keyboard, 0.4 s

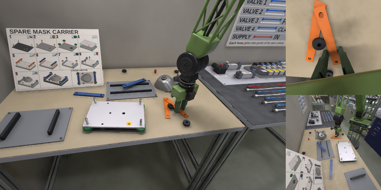R 196 446 508, 0 100 0, 85 0 53, 30. Base. Camera 446, 3 58 81, 100 -6 0

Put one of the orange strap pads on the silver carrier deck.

> x30
